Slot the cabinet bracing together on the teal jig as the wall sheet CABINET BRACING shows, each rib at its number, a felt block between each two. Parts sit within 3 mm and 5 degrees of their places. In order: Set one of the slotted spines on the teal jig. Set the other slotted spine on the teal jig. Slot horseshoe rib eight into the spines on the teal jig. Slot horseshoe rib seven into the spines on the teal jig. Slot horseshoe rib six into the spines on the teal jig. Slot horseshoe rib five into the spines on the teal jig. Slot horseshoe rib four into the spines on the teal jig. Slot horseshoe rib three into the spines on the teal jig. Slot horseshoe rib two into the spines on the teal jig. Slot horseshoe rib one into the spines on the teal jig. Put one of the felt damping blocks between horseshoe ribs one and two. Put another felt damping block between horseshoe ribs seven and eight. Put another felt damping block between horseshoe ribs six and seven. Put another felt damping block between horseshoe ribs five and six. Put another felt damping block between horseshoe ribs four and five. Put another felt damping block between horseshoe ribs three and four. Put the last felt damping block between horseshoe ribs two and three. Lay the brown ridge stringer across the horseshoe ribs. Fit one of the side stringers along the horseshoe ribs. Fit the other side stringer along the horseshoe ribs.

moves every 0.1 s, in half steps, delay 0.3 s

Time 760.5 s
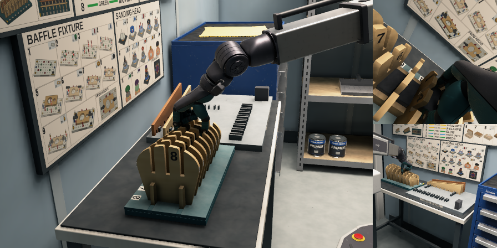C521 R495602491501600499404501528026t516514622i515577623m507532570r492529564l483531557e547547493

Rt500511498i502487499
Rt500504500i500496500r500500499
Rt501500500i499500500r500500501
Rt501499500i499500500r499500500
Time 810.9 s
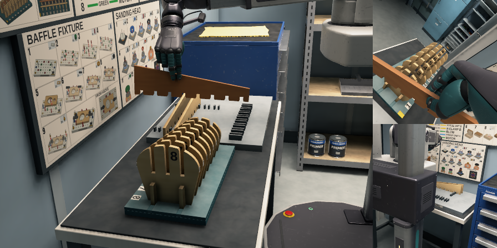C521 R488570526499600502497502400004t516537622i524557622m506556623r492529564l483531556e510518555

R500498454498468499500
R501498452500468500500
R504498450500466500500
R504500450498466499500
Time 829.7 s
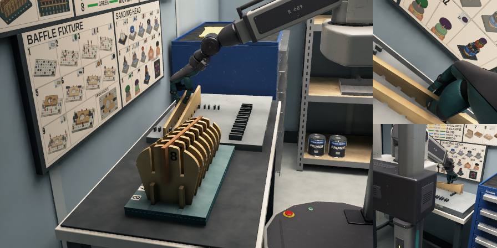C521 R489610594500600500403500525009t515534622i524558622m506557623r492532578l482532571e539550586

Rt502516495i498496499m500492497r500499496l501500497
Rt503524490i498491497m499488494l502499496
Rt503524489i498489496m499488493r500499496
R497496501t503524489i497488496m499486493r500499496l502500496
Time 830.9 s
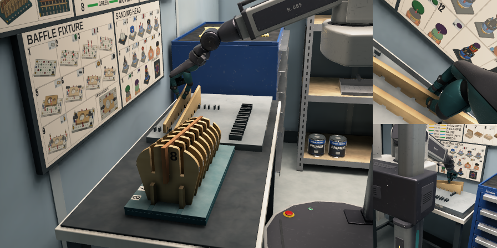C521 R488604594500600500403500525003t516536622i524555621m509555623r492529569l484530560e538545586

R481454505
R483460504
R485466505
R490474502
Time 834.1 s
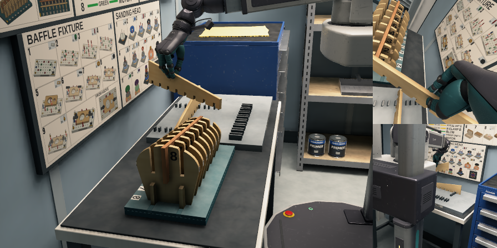C521 R484577554499600501432501427003t515537622i524555621m505555623r492528564l483531557e524523574

R504494454499468497500
R508492456499468497500
R507492457500468500500
R504492458500466500500
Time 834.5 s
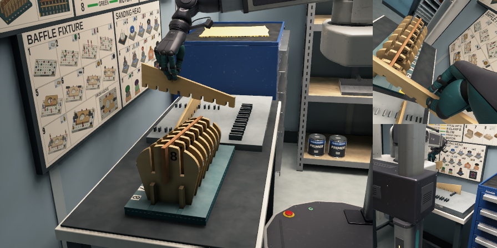C521 R485575543499600502453501412003t515537622i524555621m505555623r492528564l483531557e520522568

R502492460500468500500t501525488i498491497
R503492458500468500500
R505492457498468499500
R503492456499468497500
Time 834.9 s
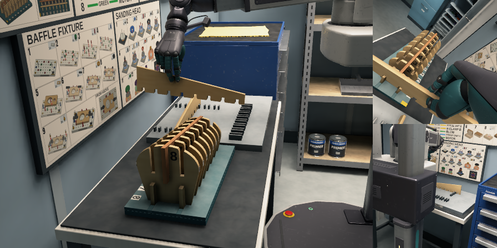C521 R487574533499600502477502403003t515537622i524555621m505555623r492528564l483531557e514521561

R502494455501466498500
R499494456500466500500
R498496454498468499500
R495500455498468499500
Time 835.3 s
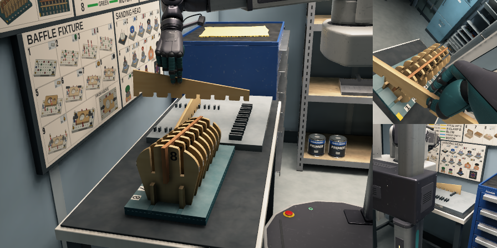C521 R488572523498600502502502400003t515537622i524555621m505555623r492528564l483531557e508519552

R493502454498468499500
R492500453500468500500
R493500454500468500500
R496498457498468499500
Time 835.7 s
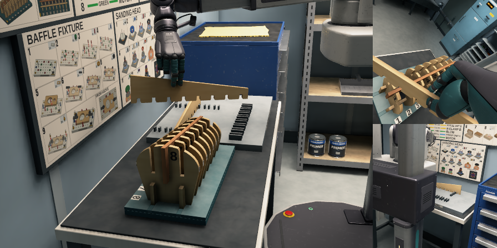C521 R488572513498600502527502404003t515537622i524555621m505555623r492528564l483531557e501520541

R495498455498466499500
R493500454500468500500
R493500454500468500500
R493498454500468500500
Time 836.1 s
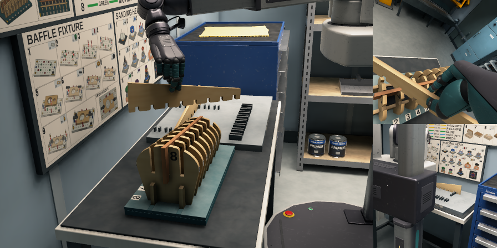C521 R487572502497600501550502414003t515537622i524555621m505555623r492528564l483531557e494520529

R493498454501468498500
R493500454499468497500
R493500454498468499500
R493500454500466500500
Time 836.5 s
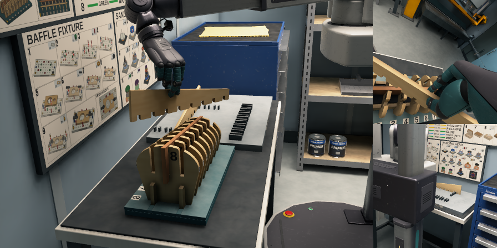C521 R485572491497600501570503429003t515537622i524555621m505555623r492528564l483531557e487520515

R495500461500468500500
R494500467500472500500
R495500476500476500500
R496502483500478500500
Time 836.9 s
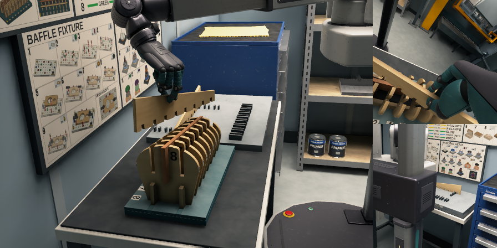C521 R484572480498600500586502449003t514537622i524555621m505555623r492528564l483531557e482520501

R496502490500482500500
R497500492500486500500
R498500495500488500500
R497504497500490500500t500525488i498490497
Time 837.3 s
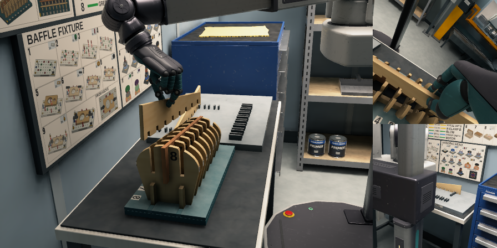C521 R483573475498600500594502466003t514537622i524555621m505555623r492528564l483531557e479521492

R498506499
R499508502
hold
Rm500486493
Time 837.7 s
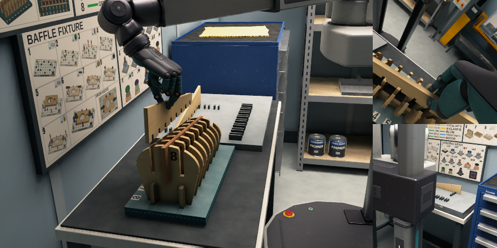C521 R483574474498600500597502474003t514537622i524555621m505555623r492528564l483531557e478522489

hold
hold
Rt503525488i497491497m504486492
hold
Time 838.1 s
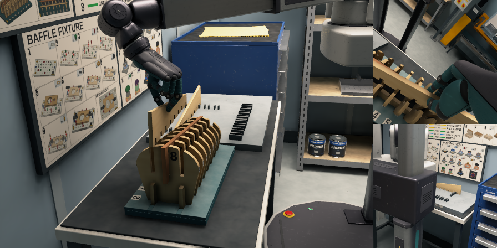C521 R483575474498600500597502474003t513537622i524554621m502555623r492528564l483531557e478522489

hold
hold
R501498503
R500498504
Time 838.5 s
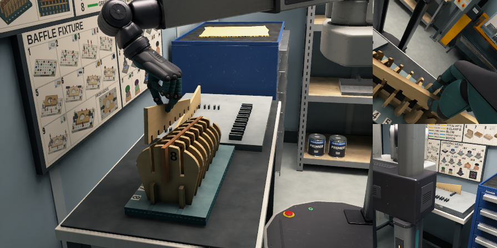C521 R483575474498600500597502474003t512536622i523555621m501554622r492528564l483531557e478522490

R500500504501498498500
R502500505503498497500
R502502505
R500504506501500498500i498490496m504485492
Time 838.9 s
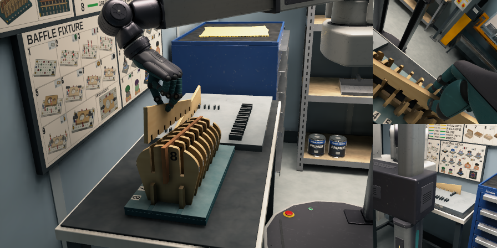C521 R483575474498600500597502474003t512536622i523555621m501554622r492528564l483531557e478522490

R500506506501500498500
R499508502503498499500
R500510500503498499500i498489496m501487493
R497510501503500499500
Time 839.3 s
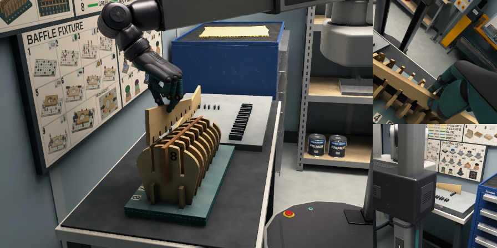C521 R484576475499600501597501475003t513536622i523555621m504555623r492528564l483531557e478524490

R497508501
R497506501503500499500
hold
hold
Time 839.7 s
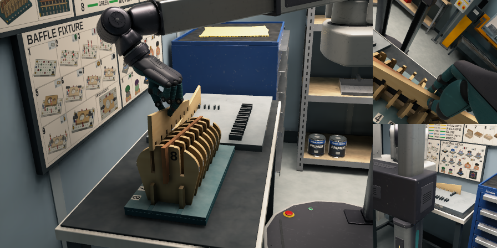C521 R483579475500600503597501475003t513537622i523555621m505555623r492528564l483531557e477526488

hold
R499498502500502500500
hold
R499498502500504500500
Rt504525487
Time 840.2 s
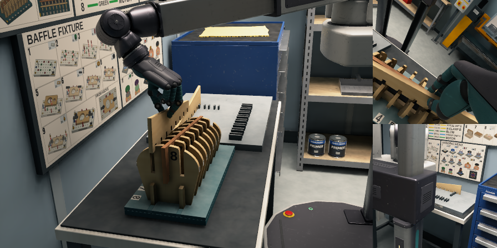C521 R483579475500600504597501475003t513537622i523555621m505555623r492528564l483531557e477526488

R499498502498504499500
R500498500
hold
hold
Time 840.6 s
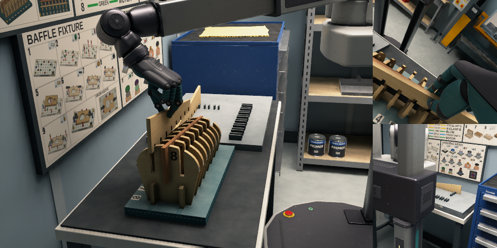C521 R483579474501600504596501473003t513537622i523555621m505555623r492528564l483531557e477526489

hold
R499500502
R499504502
R499506502
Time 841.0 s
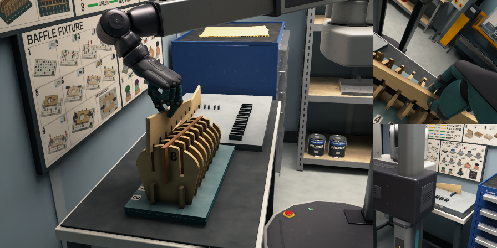C521 R483579474501600504596500472003t513537621i523555621m505555623r492528564l483531557e477526489

R500508500501500498500
R500508500
R497508501
R499508502
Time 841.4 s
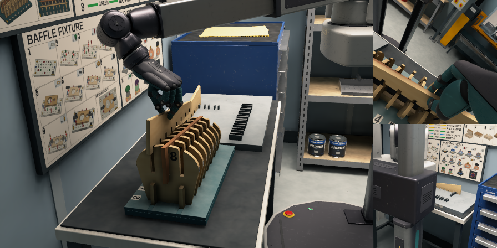C521 R483580474501600504596500472003t513537621i523555621m505555623r492528564l483531557e477528488

R499508502499500497500
R498506504
R498506504
R501508503
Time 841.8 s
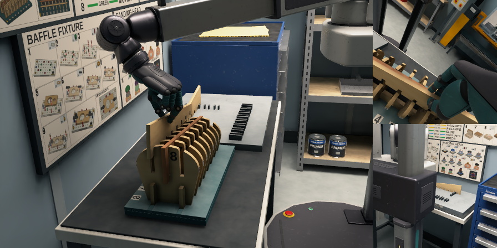C521 R483583474502600504596499472003t513537621i523555621m505555623r492528564l483531557e476530488

R499508502
R498508504
R498506504
Rt504525489i498488496
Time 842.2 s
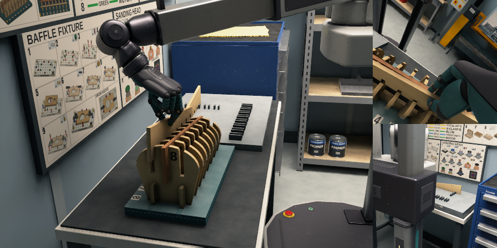C521 R483585474503600504596498472003t513537621i523555621m505555623r492528564l483531557e476532488

hold
hold
hold
R500502500501500498500
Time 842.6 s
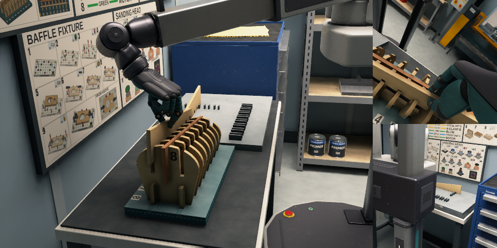C521 R483585474503600504596498472003t513536622i523555621m505555623r492528564l483531557e476533489

R500504500
R499506502
R499508502501500498500
R498508499
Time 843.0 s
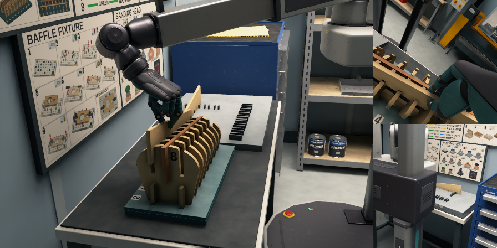C521 R483586474504600504596498472003t513536622i523555621m505555623r492528564l483531557e476533488

R498508499503500499500t505526488
R497508501
R497506501
R497504501
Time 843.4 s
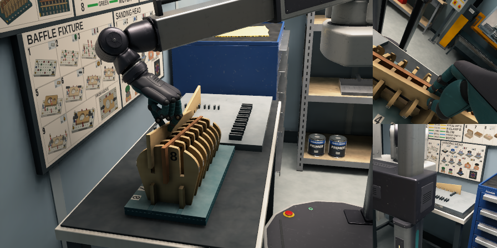C521 R483588474504600505596497472003t513536622i523555621m505555623r492528564l483531557e475536487

R499502502
R499500502
hold
hold
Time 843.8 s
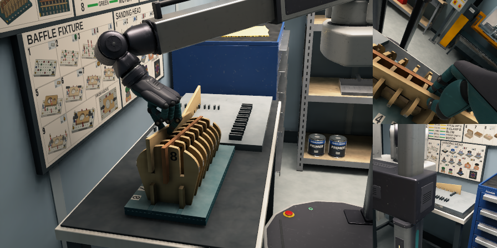C521 R483590474504600506596497472003t514536622i523555621m505555623r492528564l483531557e475537487

R499502502
R499506502
R499508502
R499510502
R499510502
R499510502
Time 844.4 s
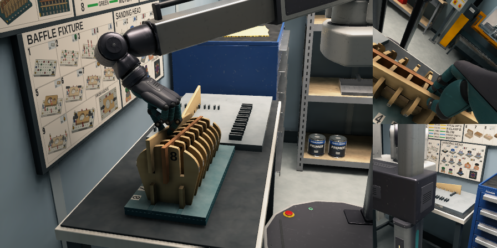C521 R483591474504600506596497472003t514536622i523555621m505555623r492528564l483531557e475538487

R499506502
R499502502
hold
R499500502
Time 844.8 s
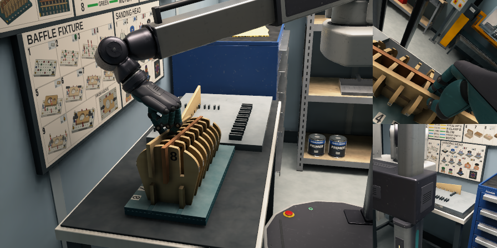C521 R483593474504600506596497472003t514536622i523555621m505555623r492528564l483531557e475540487

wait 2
Rt504520491i498492497m500490495
Rt501507497i499497499m500496498r500500499
Rt500499500i500501500m500501500r500500501
Rr499500500
Ri500501500m500501500r500500499
Rt500500499r500500499
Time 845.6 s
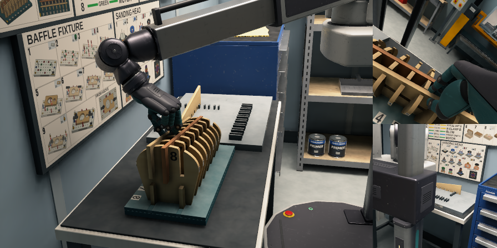C521 R483594474504600506596497472005t514535622i523555621m505555623r492528564l483531557e475540487

Rt500498500i500503501m500503500
Rt501496500i500506502m500506500r500500503l500500503
Rt501497500r500499505l500500505
R499500502501500498500t501500500m501505500r499502509l499501510
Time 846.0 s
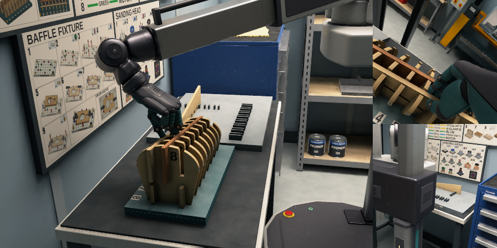C521 R483594474504600506596497472008t513534622i523557621m505557623r492528565l483531557e475540487

Rr499502507l499500506
Rm501504501r499501504
Rm501505501r500501503l500501502
Rm501505502r500501503l500502505
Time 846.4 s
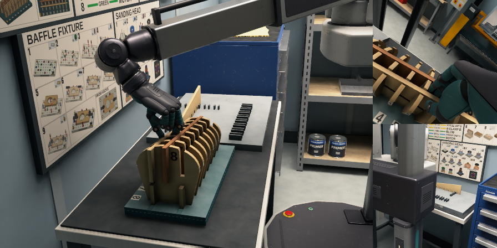C521 R483593474505600506596497472015t514531622i523562623m506560622r492529572l482531564e474540487

Rm501505502
Rm501506502r500501502
R501494503
R501488503
R503480503
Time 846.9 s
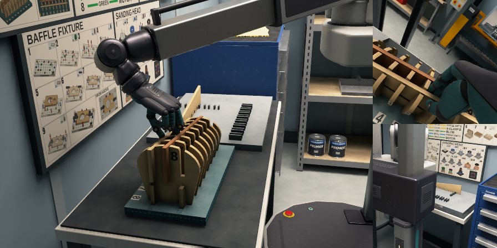C521 R483593474505600506596497472015t514532622i523563623m507561622r492531577l482532569e474540487

R503474503m499501501
R498466504m499497500
R496462505m499496499
R498470514499510502500
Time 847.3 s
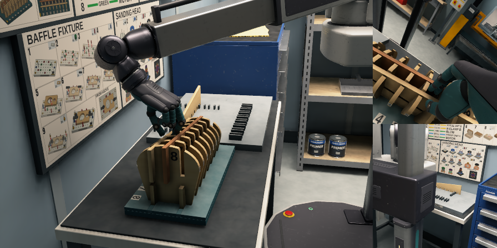C521 R483590474505600506596497472017t514532622i523563623m507566624r492531578l482533570e475537487

R502480527499520502500
R503490538499528502500
R505498545499532502500
R504504552499536502500
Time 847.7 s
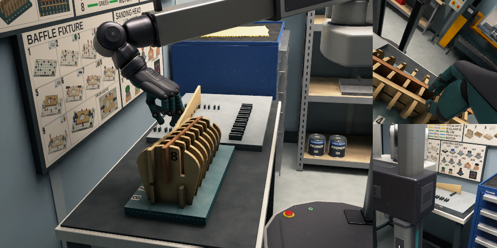C521 R483583476505600506594498467016t514532622i523563623m506563623r492531578l482533570e475531492

R503504549499536502500t501499500i500502500m500502500
R503502549499534502500t501498500
R502500551499534502500
R501500548499534502500t500499500
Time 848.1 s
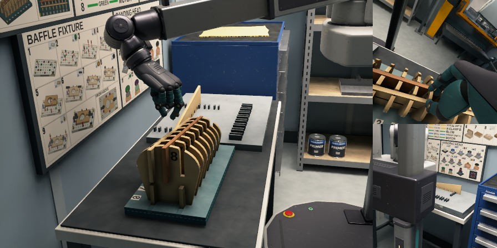C521 R484583486504600504583499444016t515532622i523563623m506563623r492531578l482533570e480531508

R500502546499534502500
R499502548499534502500
R499500548499534502500
R501502548499536502500
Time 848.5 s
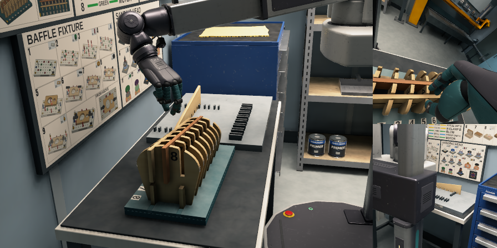C521 R484584496504600502565499424019t515530622i523564623m506565623r492531578l482533570e486531523

R501502548501536503500
R504502547500534504500
R506504548498534504500
R506502548499534502500
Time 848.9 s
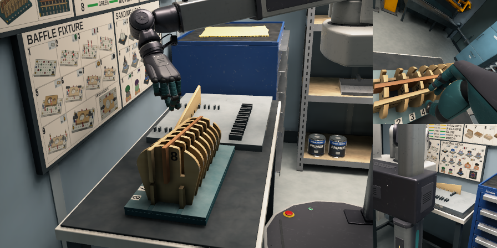C521 R484584506503600501542500409019t515530622i523564623m506565623r492531578l482533570e493531537

R502500546499534502500
R501502548501536503500
R501506550501536503500
R498508551499534502500
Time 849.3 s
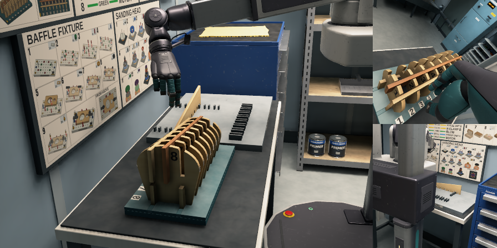C521 R485585516501600500516500401019t515530622i523564623m506565623r492531578l482533570e502531549

R495510548500534500500
R496508546500534500500
R498508545500534500500
R498510547502536501500
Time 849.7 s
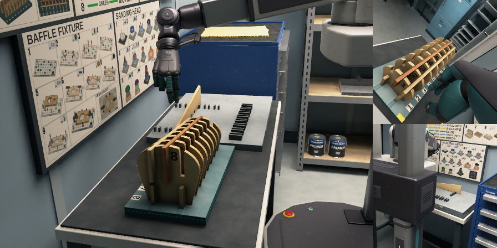C521 R485586527500600500489500401019t515530622i523564623m506565623r492531578l482533570e509532558

R496512546502536501500
R496514546500534500500
R496516546500534500500
R496514546502534501500
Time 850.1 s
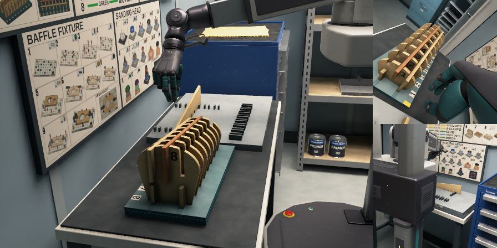C521 R484588537500600500462500407019t515530622i523564623m506565623r492531578l482533570e516534566

R497512544502536501500
R496510546502536501500
R497510549500534500500
R496510550500534500500
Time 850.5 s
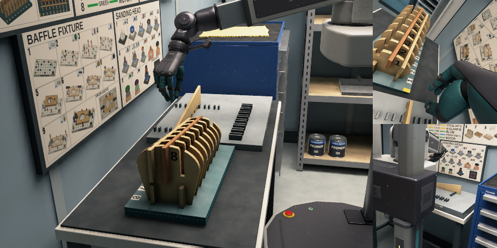C521 R484592547500600500439500421019t515530622i523564623m506565623r492531578l482533570e522536571

R494510550502534501500
R493512547502536501500
R491514546500536500500
R492512544500534500500
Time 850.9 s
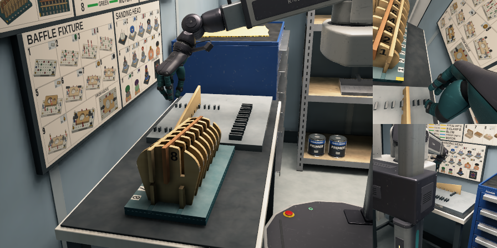C521 R483594557500600499420500440019t515530622i523564623m506565623r492531578l482533570e527538576

R495510543502534501500
R500512546502536501500
R504514547502536501500
R508512547502534501500
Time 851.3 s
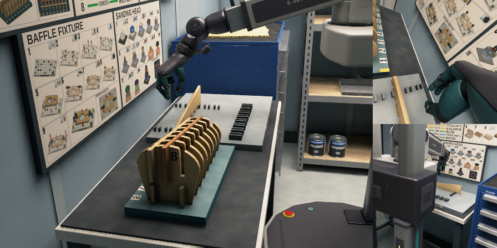C521 R481597567500600499407500464019t515530622i523564623m506565623r492531578l482533570e530540579

R511510546501534498500
R512508544501532498500
R511508541503530499500
R510508537503526499500
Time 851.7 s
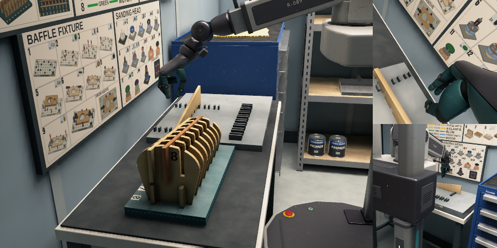C521 R483599577499600499401499490019t515530622i523564623m506565623r492531578l482533570e534542581

R508508532500522500500
R505508528500520500500
R504508526503516499500
R505508524503512499500
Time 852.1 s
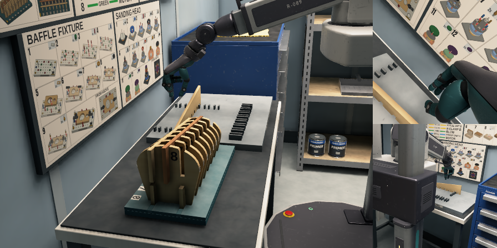C521 R485601586500600500401500512019t515530622i523564623m506565623r492531578l482533570e537543583

R504506521500510500500
R504506517500506500500
R503506512501504498500
hold
